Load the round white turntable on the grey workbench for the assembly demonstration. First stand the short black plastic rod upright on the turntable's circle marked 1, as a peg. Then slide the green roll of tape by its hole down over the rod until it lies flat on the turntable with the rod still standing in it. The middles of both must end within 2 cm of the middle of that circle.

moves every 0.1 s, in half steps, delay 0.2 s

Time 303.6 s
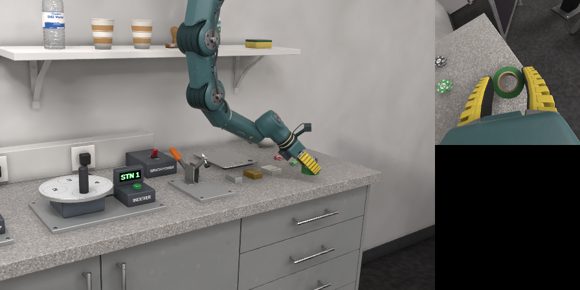C515 R585621652569569521529500404057e493554596

hold
hold
hold
R488494510500496500500
R473488522500490500500
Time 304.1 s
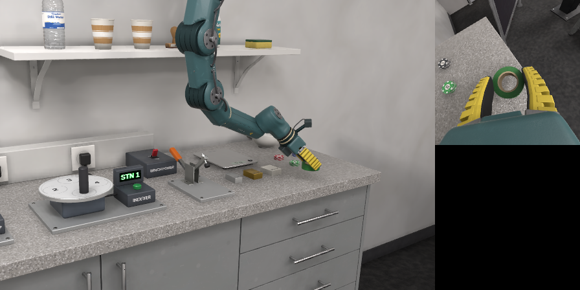C515 R585620652569569521529500404057e492554595

R451482538498482501500
R432476553499476503500
R420472557501474502500
R414472554501472502500
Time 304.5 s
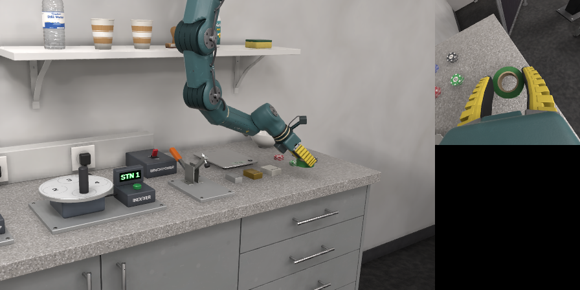C515 R577616658566570527539499408057e490553591

R409472550499470503500
R407474547499468503500
R405476544499466503500
R402476536499466503500
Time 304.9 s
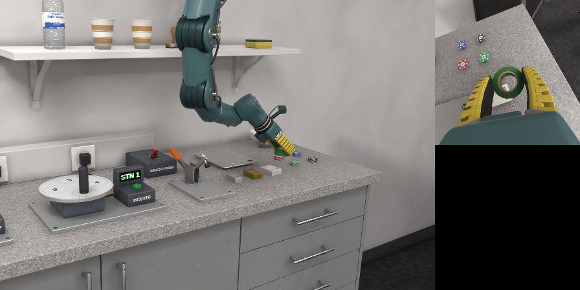C515 R558610670559570540557500418057e489551583

R399476531499468503500
R397480525499466503500
R396480518501466502500
R394482512499464503500
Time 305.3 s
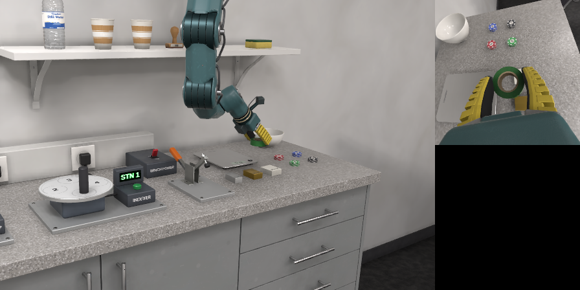C515 R536605677547571553575499434057e492549576

R393484506499464503500
R394486501499464503500
R393488492498462501500
R393488487498462501500
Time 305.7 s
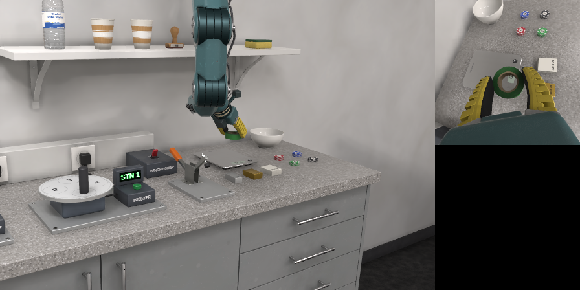C515 R509600679529572564591500459057e500547570

R397492480499462503500
R401494478499460503500
R404492471499460503500
R406492467498462501500
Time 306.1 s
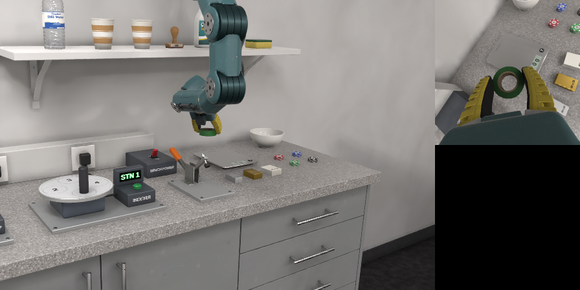C515 R489598676513572568598499483057e510544569

R408492463498462501500
R410490462499462503500
R416490456498462501500
R418490452498462501500
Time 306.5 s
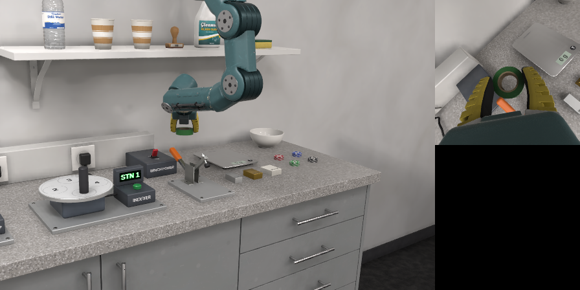C515 R469596669493572569599499511057e521542573

R420492451498462501500
R422492448499462503500
R424488444499462503500
R428488439498462501500
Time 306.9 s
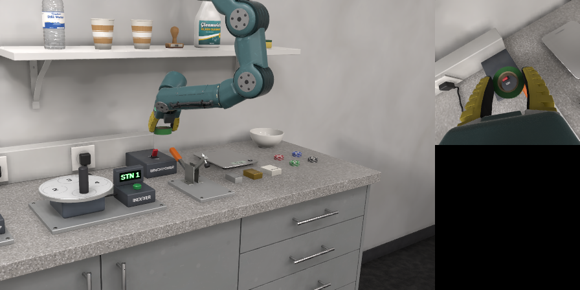C515 R449594657472572563591499541057e527541582

R430488438498462501500
R432488434499462503500
R435488430499462503500
R440488427500462500500
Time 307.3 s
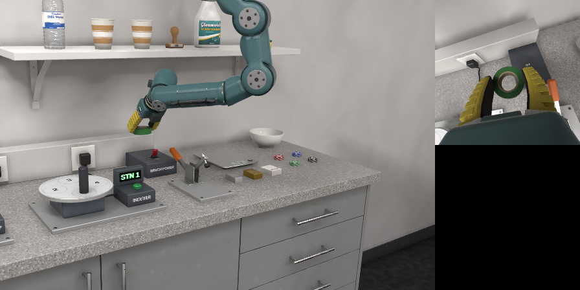C515 R435591645457572554578500562057e530540591

R442488423500462500500
R446488418498462501500
R450490413499460503500
R457490409499460503500
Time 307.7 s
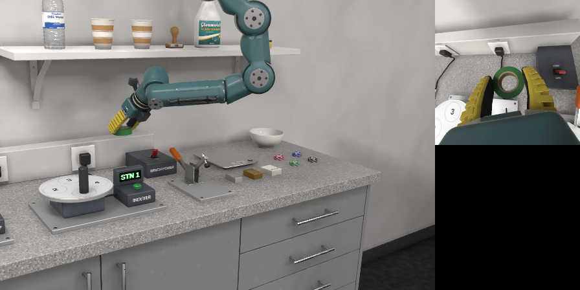C515 R422589628443571541558499582057e528541600

R465492406498462501500
R468494404498462501500
R475498400498462501500
R483498397498462501500
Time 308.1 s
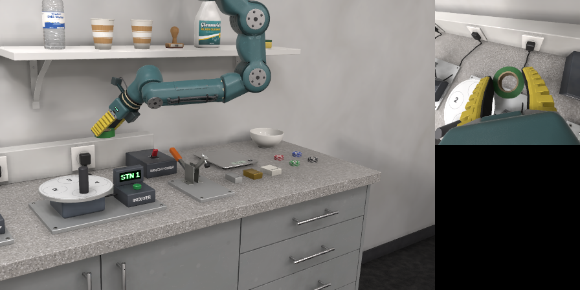C515 R413587606432571521529499596057e524541608

R489502396498462501500
R495506394498462501500
R504510394498462501500
R509514395498462501500
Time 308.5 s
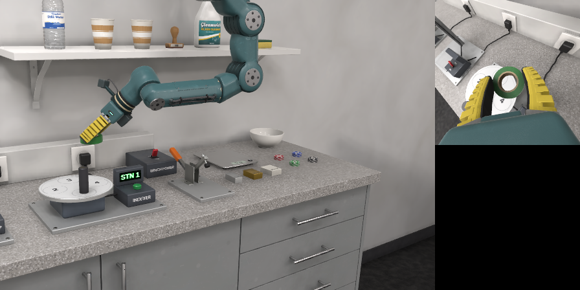C515 R410587586429570504505500600057e518543614

R514516406498466501500
R517516423498472501500
R514512447499480498500
R509508469499488498500
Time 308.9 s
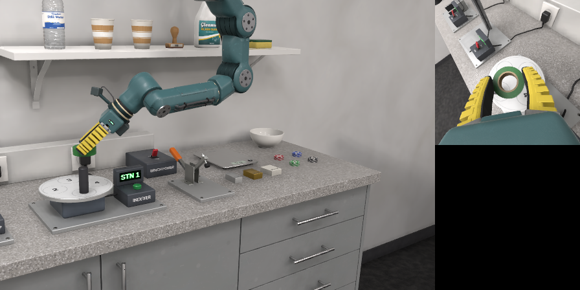C515 R413590563429569484477499597057e512544617

R505504485
R502502496
hold
hold
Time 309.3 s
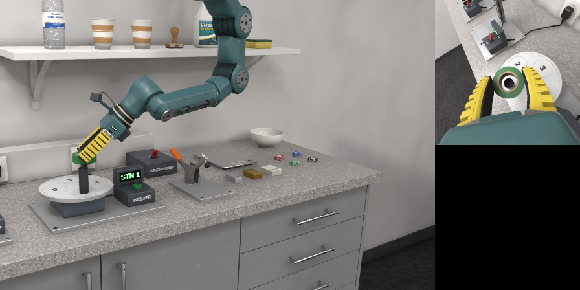C515 R414591558431569480472500596057e511544617

R495506496
R493516493
R494530494
R499542498
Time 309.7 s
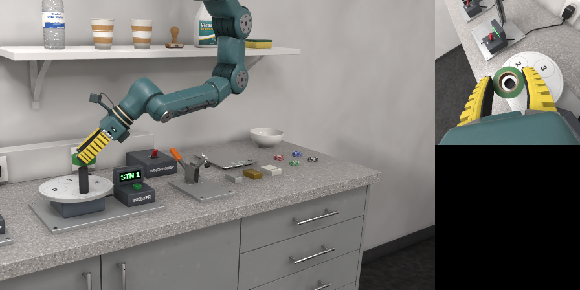C515 R413593557431569480472500596057e510545616

R500546500
R500548500
R502550499
R503548501
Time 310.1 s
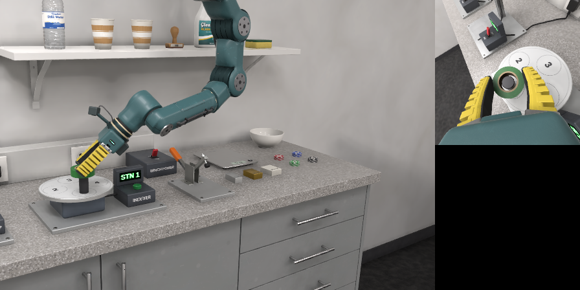C515 R413604557431569480472500596057e509547615

R501538502
R500528500
R500516500
R500508500500500500531
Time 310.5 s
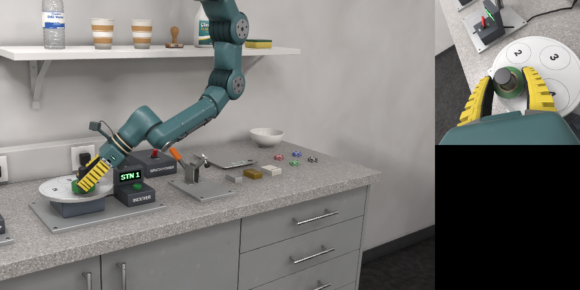C515 R413612557431569480472500596057e508549613

R500504500
R500502500
hold
hold
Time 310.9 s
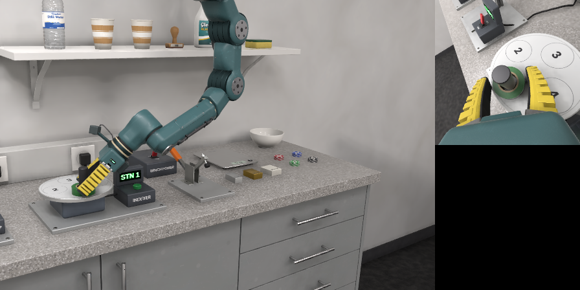C515 R413613557431569480472500596081e508549613

hold
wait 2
R507486503
R515468505
R529448508
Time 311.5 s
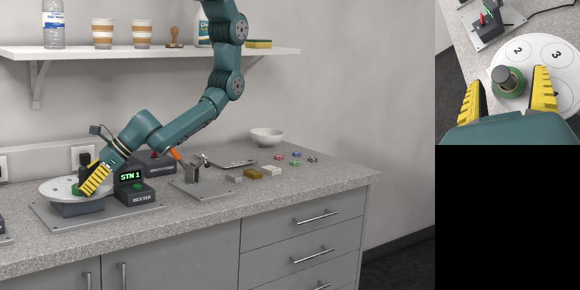C515 R414611557431569480472500596088e508548613

R539430509501500497500
R549420514
R555418515501500497500
R550426516502500496500e496468561
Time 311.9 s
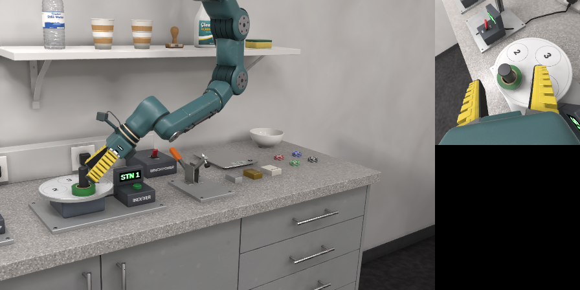C515 R421599559431570480472500596088e512543624

R541438512502500496500
R529456508501500497500
R518474505
R508488502
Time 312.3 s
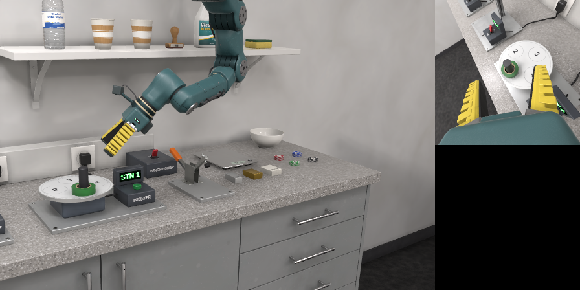C515 R431583563433572481472500596088e510536636

Re498514501
Re503516501
hold
hold
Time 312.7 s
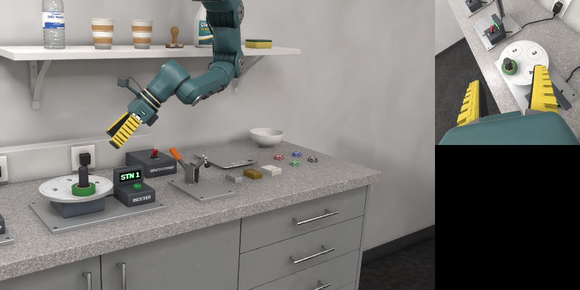C515 R432582563433572481472500596088e510536637

hold
hold
hold
hold
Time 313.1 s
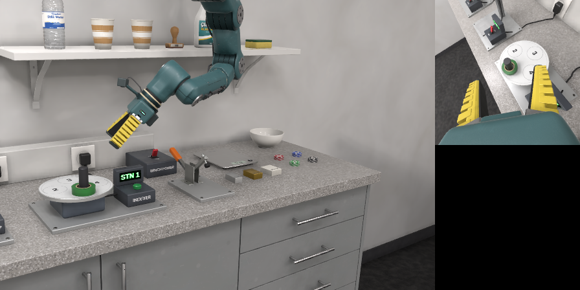C515 R432582563433572481472500596088e510537637

hold
hold
hold
hold
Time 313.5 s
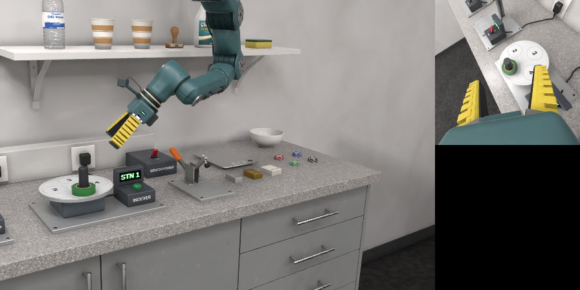C515 R432582563433572481472500596088e510537637

hold
hold
hold
hold
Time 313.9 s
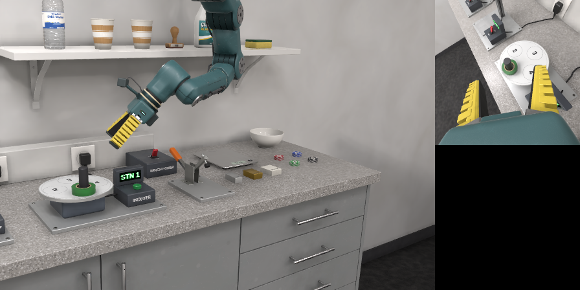C515 R432582563433572481472500596088e510537637

done
